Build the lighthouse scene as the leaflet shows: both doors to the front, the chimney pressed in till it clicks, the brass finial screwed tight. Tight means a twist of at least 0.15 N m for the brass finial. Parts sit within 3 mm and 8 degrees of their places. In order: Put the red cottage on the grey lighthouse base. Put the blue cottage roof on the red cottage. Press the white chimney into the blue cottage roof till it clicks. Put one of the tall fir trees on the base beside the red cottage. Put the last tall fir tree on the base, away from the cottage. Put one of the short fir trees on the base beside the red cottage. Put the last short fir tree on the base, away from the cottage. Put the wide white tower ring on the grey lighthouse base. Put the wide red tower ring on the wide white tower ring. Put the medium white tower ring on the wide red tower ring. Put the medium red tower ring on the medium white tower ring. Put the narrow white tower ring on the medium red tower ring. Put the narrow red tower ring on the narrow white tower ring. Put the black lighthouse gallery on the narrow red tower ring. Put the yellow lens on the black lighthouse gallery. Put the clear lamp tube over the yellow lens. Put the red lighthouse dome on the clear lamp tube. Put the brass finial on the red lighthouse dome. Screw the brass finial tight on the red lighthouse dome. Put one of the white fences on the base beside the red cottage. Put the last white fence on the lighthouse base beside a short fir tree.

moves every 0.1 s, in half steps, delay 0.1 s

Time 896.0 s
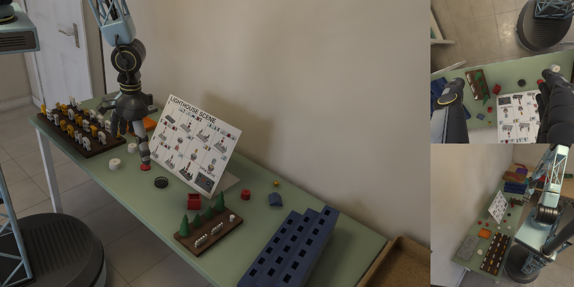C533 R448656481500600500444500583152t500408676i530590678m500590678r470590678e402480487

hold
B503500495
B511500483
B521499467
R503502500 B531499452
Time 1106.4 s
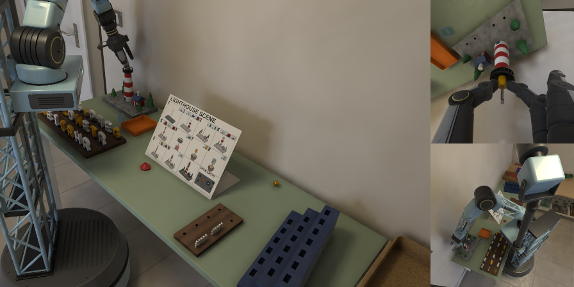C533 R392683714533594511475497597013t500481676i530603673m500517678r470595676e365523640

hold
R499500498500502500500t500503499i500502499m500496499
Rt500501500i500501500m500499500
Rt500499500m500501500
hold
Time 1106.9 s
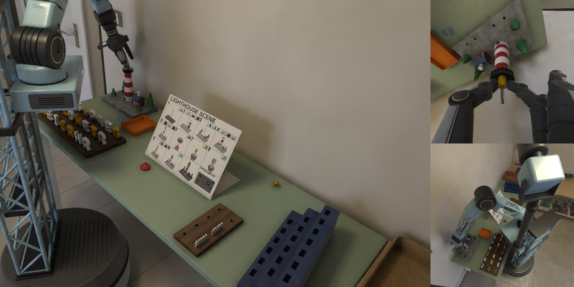C533 R392683714533594511476497597015t500480676i530604673m500518678r470595676e364523640

R500500500500498500500t500498500i500499501m500501500
Rt500498500i500500501r500502499
Rt500496500i500502499m500503500r500504498
Rt500495500i500503498
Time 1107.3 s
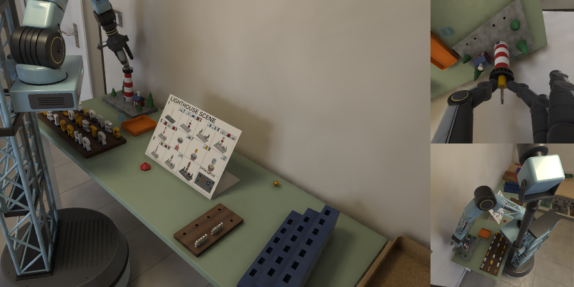C533 R392683714533594511475497597017t500479676i530604673m500520678r470596676e364523640

Rt500495500m500502500
Rt500495500
Ri500502499m500501500
hold
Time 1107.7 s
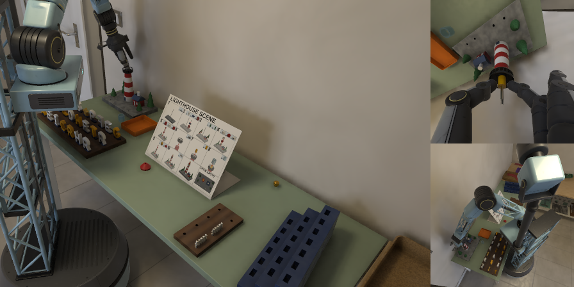C533 R392683714533594511475497597021t500477675i530604673m500521678r470599675e364523640

Rt500496501
Rm500502500
R496490495t500496502
R491472492
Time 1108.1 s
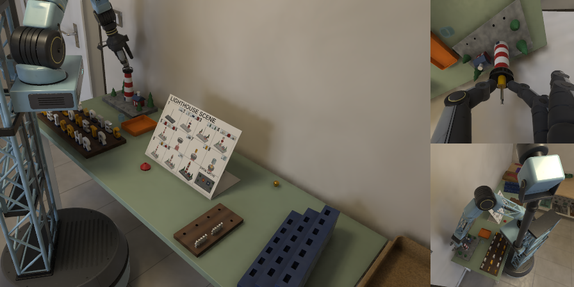C533 R392683714533594511475497597022t500476675i530606672m500521677r470599675e364522639

R476464478501498502500
R461470455504496502500t500501500i500508494r500512493
R454494431504494502500t500497499i500513490m500504500r500516490
R457522413504492502500t500494499i500513490m500508500r500518488
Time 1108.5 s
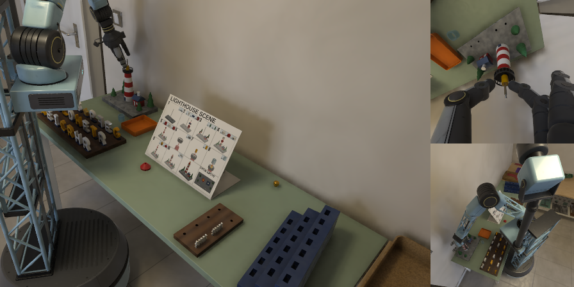C533 R386677708532594514473495596026t500473676i530609669m500523678r470604672e360515632

R470538410501492502500t500490500i500511491m500511501r500514490
R484540427501496502500i500507494m500509500r500510492
R498536446501498502500i500505496r500507495e467508508
R505536454501498502500m500502500e466514513
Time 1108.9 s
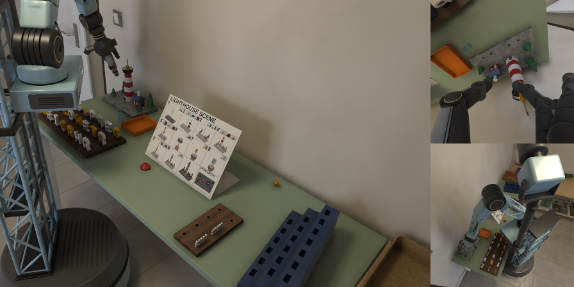C533 R381683692530594517469493595043t500466676i530622660m500532678r470620661e351514630

R508536454i500501499r500502498
R503536455
R507536457500500503500r500501499
R513538457501502504500i500503497
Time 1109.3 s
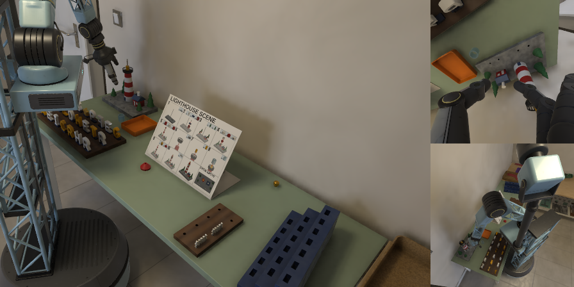C533 R382692682529594518468492594048t500464676i530622660m500535678r470624657e335520635

R516538460e411556532
R516546457501506504500
R530566443501516510500i500505496
R540582436500522516500
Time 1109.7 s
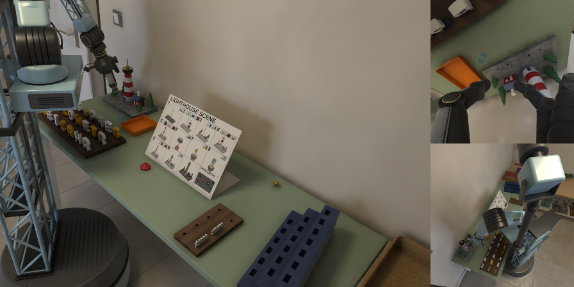C533 R386701673525595518472490595048t500464676i530622660m500534678r470625656e323533644

R535584446502524517500i500503497
R527574461503522516500i500500499e538574559
R516556478502514509500e523560541
R506536489501506504500e511538525
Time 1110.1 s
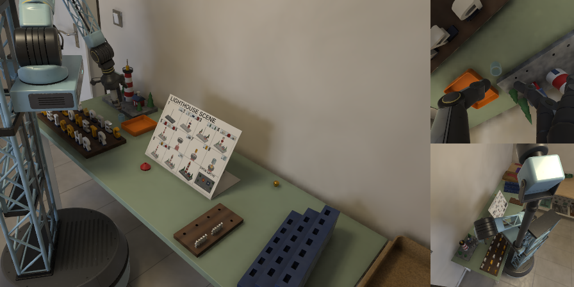C533 R393718663518597515489487599048t500464676i530624657m500534678r470625657e328548656

R502516496i500501500e505518512
Re501506504
hold
hold
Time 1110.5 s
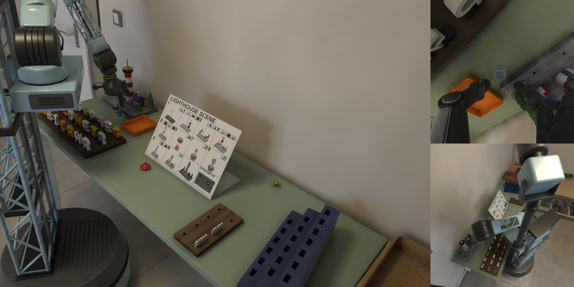C533 R393721662517597515491486599048t500464676i530626656m500534678r470625657e329550658

R500514500
R499528498e488534516
R497536500e487544519
R498536501t500502500m500498500e487544519
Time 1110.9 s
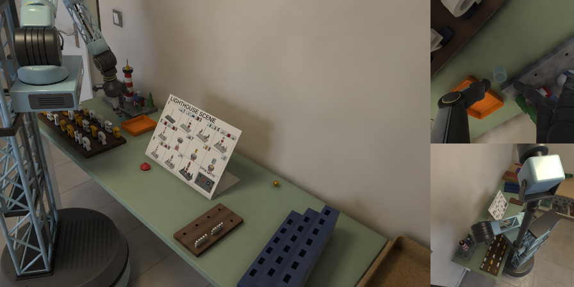C533 R393725662517597515491486599048t500464676i530625657m500534678r470625657e327556660

R502530499r500499501e490538516
R502522499t500505499i500497502m500493499r500495504e494528511
R502512499t500503500i500499500m500497500r500499500e497516505
Rt500505500i500501499m500495500r500501499e498508501
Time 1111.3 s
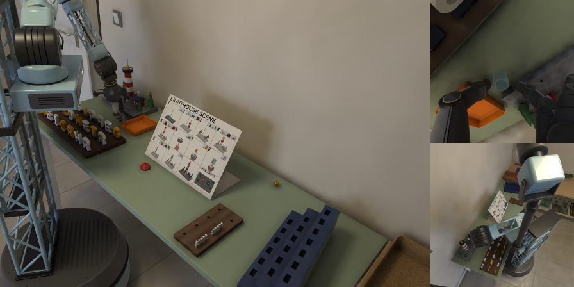C533 R393731662517597515491486599041t500466676i530623659m500531678r470622659e326562663

R500500500t500505500m500496500
Rt500505500m500495500
Rt500505500m500495500
Rt500505500m500496500
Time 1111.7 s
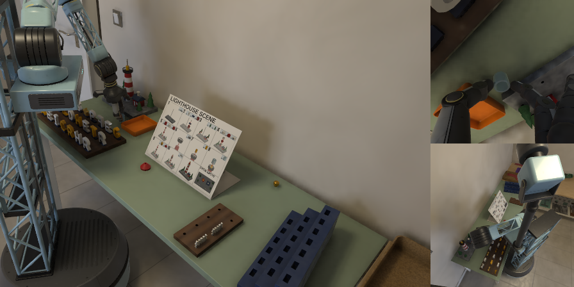C533 R393731662517597515491486599031t500472676i530625657m500526678r470625657e326563663

Rt500501499i500499501m500498499
Rt500503499i500496504m500493498r500495504
R502496499t500505498i500493506m500491497r500493506
R502476499i500493506r500493506
R501450502t500506499i500492506r500492506e512442477
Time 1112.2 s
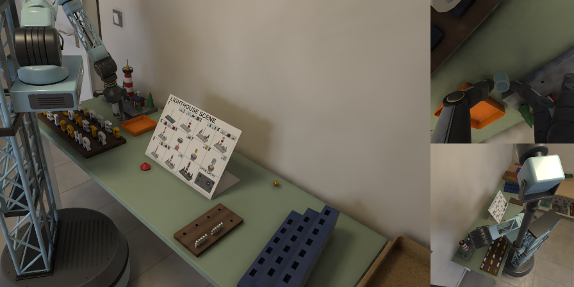C533 R393729662517597515491486599029t500472676i530619662m500524678r470619662e326560662

R504428507i500492506m500492498r500492506e514420464
R505418515i500492506r500492506e528404452
R506420522t500506498i500492505r500492505e548396445
R507430523i500492505r500492505e559404446
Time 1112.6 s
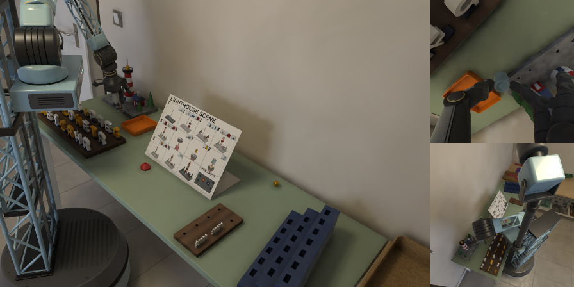C533 R394713665517597515491486599029t500473676i530610669m500524678r470610668e332541653

R504438523498500501500i500493504r500492505e562416449
R503444524i500493504r500492505
R504446526i500494503r500492504
R506458519
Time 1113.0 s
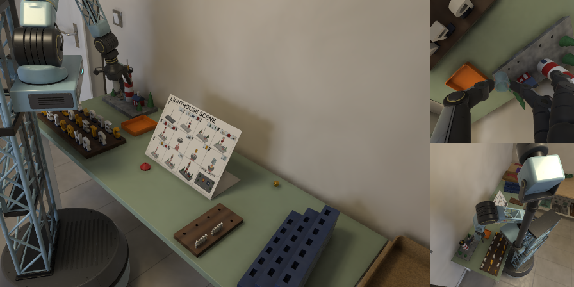C533 R394701670517597515491487599029t500473676i530601674m500525678r470600674e346525642

R505472512i500496502
R501482507i500496502r500497501
R498484507
R500484506
